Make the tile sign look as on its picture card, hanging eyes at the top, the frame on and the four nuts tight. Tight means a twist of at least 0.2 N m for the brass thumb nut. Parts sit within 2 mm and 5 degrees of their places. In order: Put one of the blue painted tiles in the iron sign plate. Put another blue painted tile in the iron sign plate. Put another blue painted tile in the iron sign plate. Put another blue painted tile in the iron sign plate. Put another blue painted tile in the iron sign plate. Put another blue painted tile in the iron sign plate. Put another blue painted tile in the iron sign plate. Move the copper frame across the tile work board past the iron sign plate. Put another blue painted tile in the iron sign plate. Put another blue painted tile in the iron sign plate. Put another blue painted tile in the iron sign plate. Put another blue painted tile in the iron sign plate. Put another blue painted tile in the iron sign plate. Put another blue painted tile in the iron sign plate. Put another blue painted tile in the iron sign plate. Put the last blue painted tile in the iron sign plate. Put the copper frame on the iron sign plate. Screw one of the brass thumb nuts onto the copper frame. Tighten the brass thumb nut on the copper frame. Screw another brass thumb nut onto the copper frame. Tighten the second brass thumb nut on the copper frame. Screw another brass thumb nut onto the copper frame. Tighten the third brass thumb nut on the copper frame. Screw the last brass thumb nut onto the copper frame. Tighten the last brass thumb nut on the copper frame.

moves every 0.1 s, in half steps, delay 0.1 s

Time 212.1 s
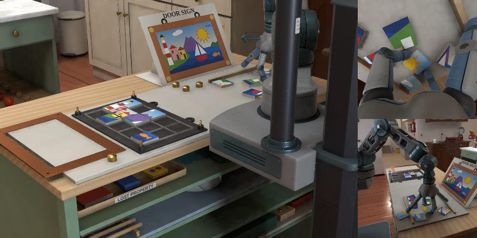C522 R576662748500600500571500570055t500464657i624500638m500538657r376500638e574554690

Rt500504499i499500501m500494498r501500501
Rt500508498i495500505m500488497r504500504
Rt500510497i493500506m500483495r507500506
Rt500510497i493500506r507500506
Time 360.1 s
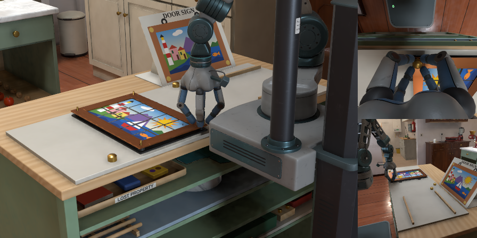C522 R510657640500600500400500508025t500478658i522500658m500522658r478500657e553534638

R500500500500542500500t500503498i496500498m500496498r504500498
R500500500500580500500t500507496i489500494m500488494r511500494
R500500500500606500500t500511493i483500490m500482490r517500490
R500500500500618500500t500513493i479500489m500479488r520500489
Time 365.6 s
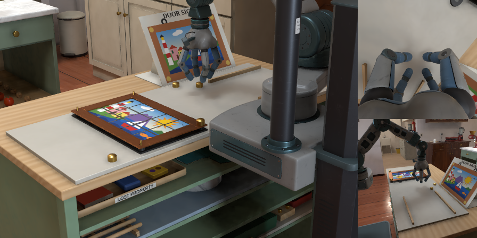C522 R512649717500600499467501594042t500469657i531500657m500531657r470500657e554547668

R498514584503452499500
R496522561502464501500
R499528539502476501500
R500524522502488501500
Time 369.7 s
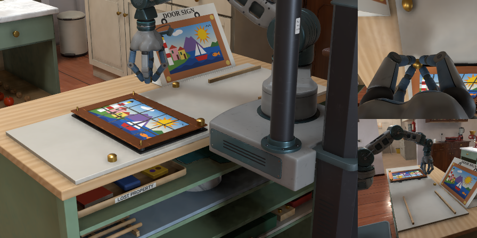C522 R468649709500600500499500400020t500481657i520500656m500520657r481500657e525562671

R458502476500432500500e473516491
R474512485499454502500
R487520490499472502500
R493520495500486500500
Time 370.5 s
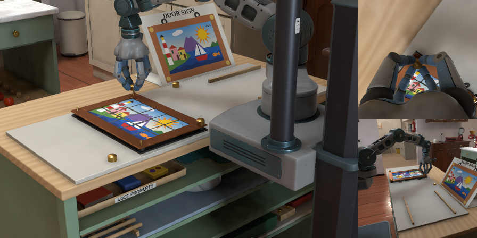C522 R458653703500600500555500416020t500481657i520500656m500520657r481500657e517566669

hold
hold
R498504499500472500500
R498508499500450500500
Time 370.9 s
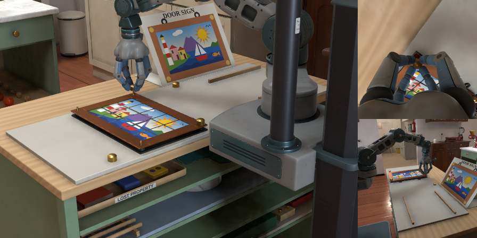C522 R458653703500600500556500417020t500481657i520500657m500520657r481500657e517566669

R497510501500462500500i491501496m500489495
R500510500500486500500t500507497i489501495m500487494r511501495
R500512500t500506498i491501496m501489495r509501496
R501512498i492501496
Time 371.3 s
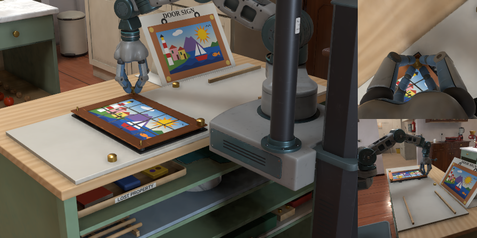C522 R458655703500600500573500432020t500481657i520500657m500520657r481500657e517567669

R498510499i492501496
R499506497t500506497i491501496r509501496
Rt500507497i489501495m501487494r511501495
Rt500508496i488501494m501486493r512501494
Ri487501494m501485493r513501494
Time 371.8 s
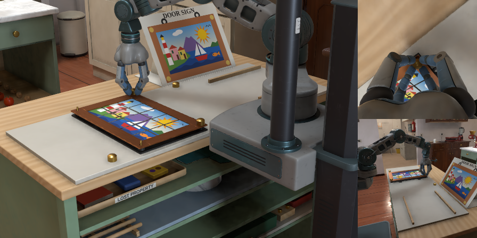C522 R457657703500600500573500431020t500481657i520500656m500520657r481500656e516568669

Ri487501494m501485493r512501494
Rt500508496i487501494m501485493r512501494
R499504497500526500500
R499504497500572500500e500504500
R501502498500610500500
R501502498500624500500
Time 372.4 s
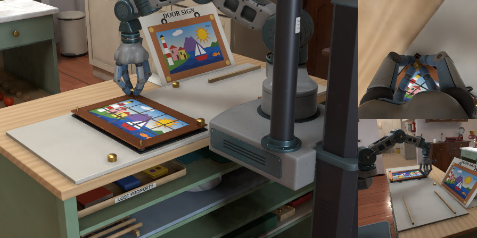C522 R457657703500600500547500412019t500481657i520500656m500520657r481500656e516568669

R499504497500626500500
R499502497500624500500e498500499
R499502497500624500500
R499502497500624500500m501486493
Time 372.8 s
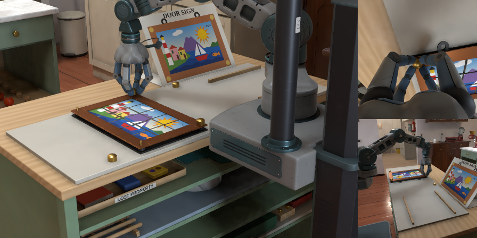C522 R457657704500600501460501408019t500481657i520500656m500519657r481500656e516567669

R499502497500626500500
R499502497499626502500
R499502497499624502500e499502502
R499502497498624499500
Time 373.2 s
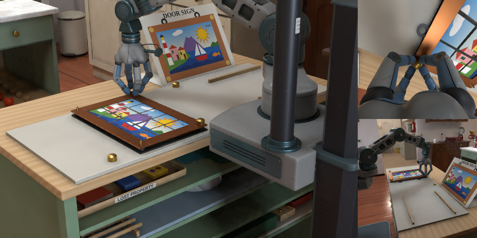C522 R457657704500600501403500475020t500481657i520500656m500519657r481500657e516565669

R499502497498624499500m501486493
R499502497500624500500m501486493
R499502497500624500500m501486493
R498502499500624500500m501486493e496498500
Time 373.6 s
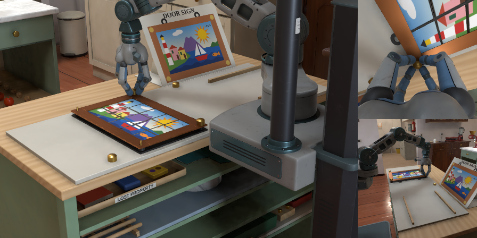C522 R458657704500600500420500560020t500481657i519500656m500520657r481500657e515565669

R498502499500624500500m501485493
R498502499499624502500m501486493
R498502499499624502500m501486493e502496501
R498502499500624500500m501485493
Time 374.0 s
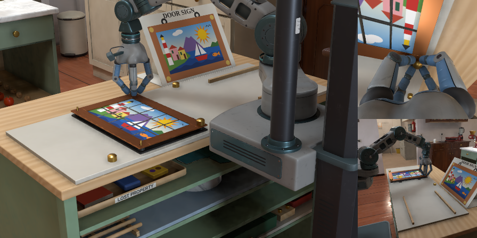C522 R458657704500600500497500600020t500481657i519500656m500520657r481500657e514563669

R498502499500624500500m501485493
R498502499500624500500m501485493
R498502499500624500500m501485493e498498499
R498502499500624500500m501485493
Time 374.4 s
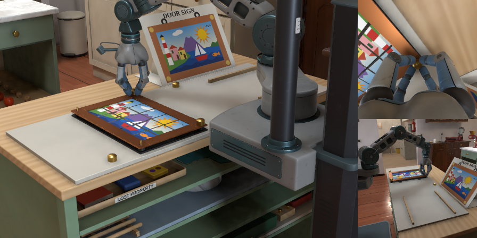C522 R458657704500600500576500564020t500481657i519500656m500520657r481500657e513562669

R500502500500624500500m501485493
R500502500500622500500m501485493
R501502498500596500500m501485493e500498500
R501502498500550500500m501485493
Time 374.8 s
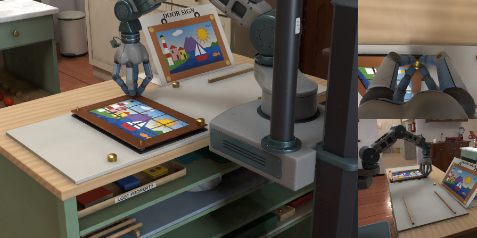C522 R458657703500600500599500483020t500481657i520500656m500520657r481500656e513561669

Rm501485493
Rm501485493
Rm501485492
Rt500506498i490500496m501489495r509500496
Rt500502499i497500498m500496498r503500498
R499502497500490500500t500499500i501500500m500501500r499500500
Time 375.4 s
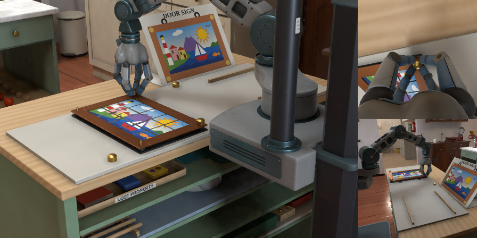C522 R458657703500600500595500470020t500481657i520500656m500520657r481500656e513561669

R498502499500450500500t500497500i503500500m500503500r497500500
R500502500500406500500t500496500i504500500m500504500r496500500
R500500500500382500500
R502500501500378500500e509508499
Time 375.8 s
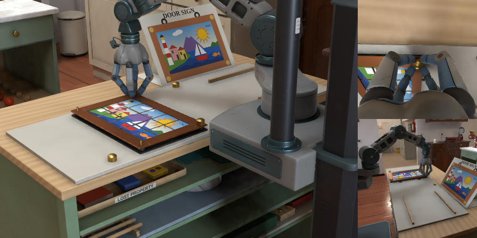C522 R457657703500600500600500503026t500478657i523500657m500523657r478500656e513561669

R500500500500376500500t500498500m500502500r498500500
R499500502500376500500t500498500
R500500500500376500500i501500501r498500501
R500500500500376500500e506508500
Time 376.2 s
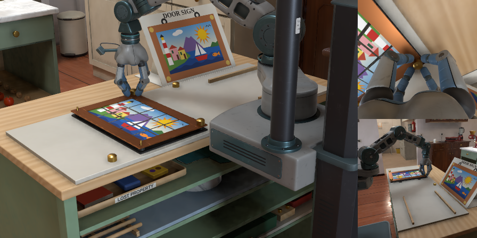C522 R457657703500600500560500580031t500475657i525500657m500525657r476500656e513563669

R502500501500376500500
R500500500498376499500
R498500499498376499500t500499500
R498500499500376500500e504510500
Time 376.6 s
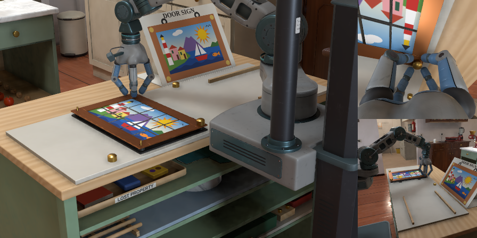C522 R458657704500600500475500597032t500474657i526500658m500526657r474500657e514564669

R502500501500376500500
R502498501500376500500
R500500500500376500500
R498500499500376500500e502510501
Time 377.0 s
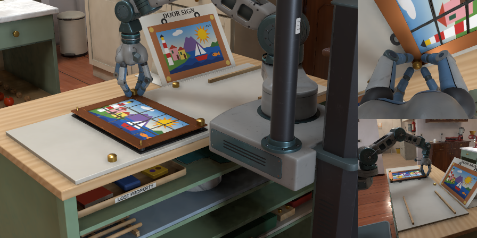C522 R457657704500600500409500541033t500474657i526500658m500526657r474500657e515565669

R500500500500376500500
R502500501500376500500
R500500500500376500500
R498500499502376501500
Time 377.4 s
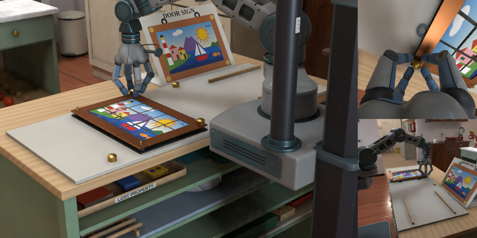C522 R457657704500600500411500454033t500474657i526500658m500526657r474500657e516566670

R498500499502376501500e503508497
R501500498500376500500
R502500501500376500500
R500500500500376500500
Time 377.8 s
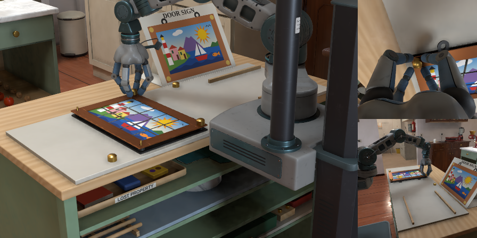C522 R457657703500600500481500402033t500474657i526500658m500526657r474500657e516568669

R500500500500378500500e503506499
R500500500500388500500
R502500501500428500500
hold
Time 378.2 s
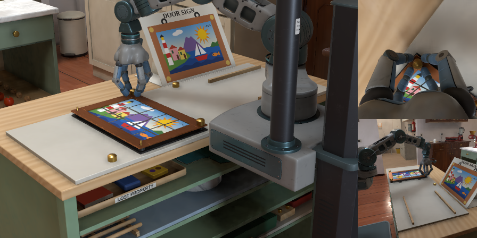C522 R457657703500600500563500422033t500474657i526500658m500526657r474500657e516568669

hold
hold
Rt500504500i495500500m500496500r505500500
hold
R498500499i495500500m500496500r505500500
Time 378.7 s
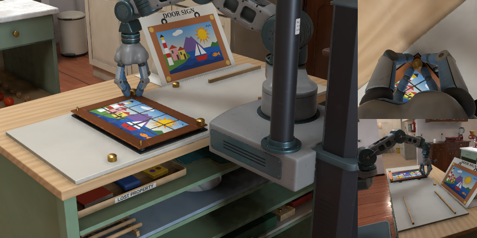C522 R458657703500600500571500430032t500474657i525500658m500525657r475500657e516568669

R498500499500508500500t500504500i496500500m500496500r504500500
R498500499500548500500t500501500i498500499m500499499r501500499
R500500500500592500500t500503498i493500496m500495497r506500497e502502501
R500500500500616500500t500505497i488500494m500490495r510500495
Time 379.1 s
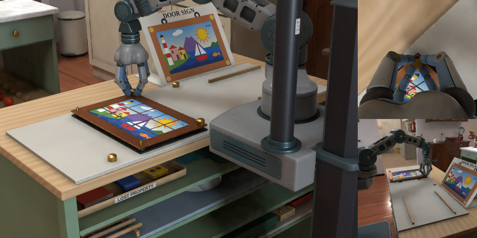C522 R457657703500600500561500421023t500479657i522500658m500521657r480500657e516568669

R501500498500622500500t500508496i484500492m500487494r514500493
R501498498500624500500t500507497
R501498498500624500500t500506497e501494498
R501498498500624500500
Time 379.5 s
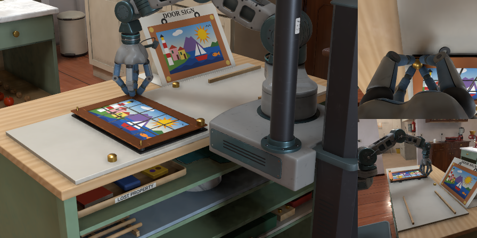C522 R457658703500600500480500402020t500480656i520500657m500519656r481500656e516567669

R501498498500624500500
R501498498500624500500e498496499
R501498498498624499500
R499498497498624499500
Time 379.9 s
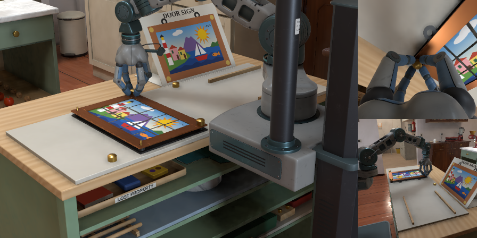C522 R457658704500600501411500455020t500480656i520500657m500519656r481500656e516566669

R499498497500624500500e499494497
R499498497500624500500
R499498497500624500500
R499498497500624500500e498498499
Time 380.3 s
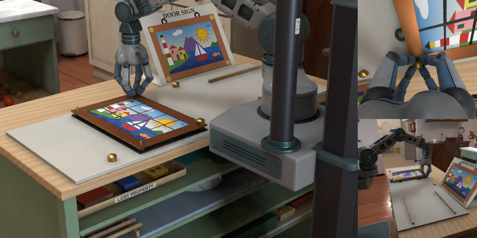C522 R458658704500600500409500542020t500480656i520500657m500519656r481500656e515565669

R499498497500624500500
R499498497499624502500
R497498497500624500500
R497498497500624500500
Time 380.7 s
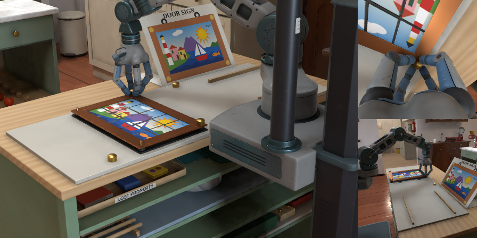C522 R458658704500600500476500597020t500480655i520500657m500519656r481500656e515564669

R496498498500624500500e496494498
R498498499500624500500t500505498i487500494
R498498499500624500500m499488494
R498496499502624501500m499488494e501498498
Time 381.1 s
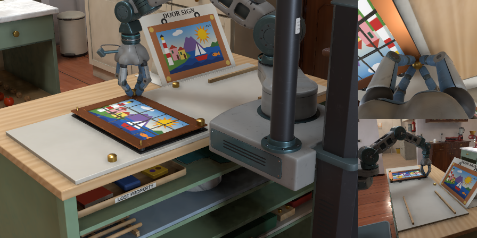C522 R458658704500600500561500579020t500480655i520500657m500519656r481500656e513563669

R498496499502624501500m499488494
R498498499501622503500
R498498499499614502500m499488494
R498498499500572500500m499488494
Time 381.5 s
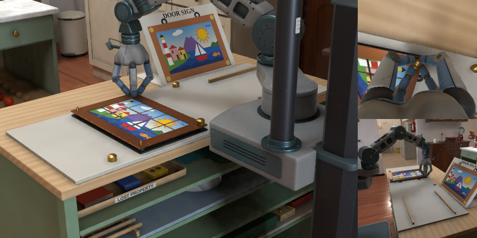C522 R458658703500600500600500502020t500480656i520500657m500519656r481500656e513562669

R498498499500528500500m499488494
Rm499488494
Rm499488494
Rm499488494
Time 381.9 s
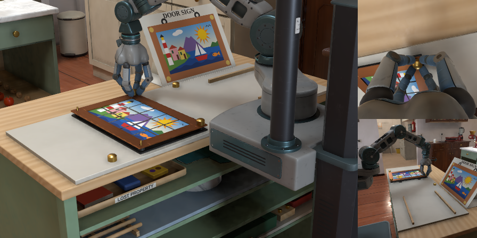C522 R458658703500600500595500470020t500480656i520500657m500519656r481500656e513561669

Rt500503499i493500497m500494497r507500497
Rt500501500i499500500m500499500r499500500
R498496499500474500500t500498500i502500500m500502500r498500500
R498498499500428500500t500497500i503500500m500503500r497500500
R500498500500392500500e506510502
R502500501498380499500t500499500
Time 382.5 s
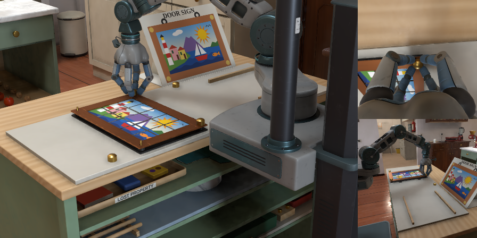C522 R457657703500600500600500493025t500479656i523500657m500522657r479500656e513561669

R502500501500378500500
R500502500500376500500
R500500500500376500500i502500500r498500500
R502500501500376500500e504508502
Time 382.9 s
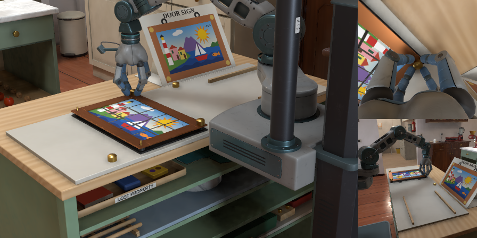C522 R457657703500600500569500572027t500477656i523500657m500523656r478500657e514562669

R500500500500376500500
R500500500500376500500t500499500m500501500r498500500
R500500500500376500500t500498501i501500500m500502501r498500501e504510502
R500500500500376500500t500497501
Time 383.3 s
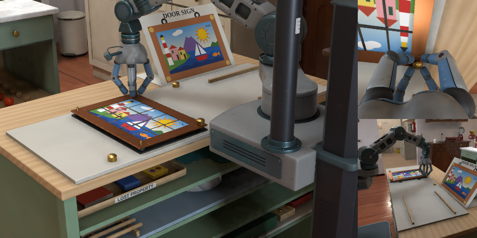C522 R457657703500600500486500599027t500477656i525500657m500523656r476500657e514563669

R500500500500376500500m500502501
R500500500500376500500r499500500
R500500500500376500500e504506500
R502498501500376500500
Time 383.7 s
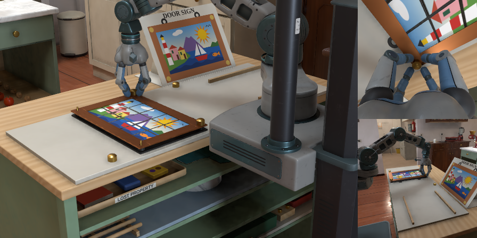C522 R457657703500600500414500551032t500474657i526500657m500525657r474500657e515565669

R500500500500376500500
R498500499502376501500e503508499
R500500500502376501500
R502500501500376500500
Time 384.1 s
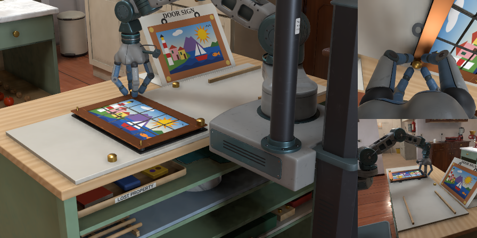C522 R457657703500600500407500464032t500474657i526500657m500526657r474500657e516566669

R500500500500376500500
R498500499500376500500e503508499
R501500498502376501500
R502500501502376501500
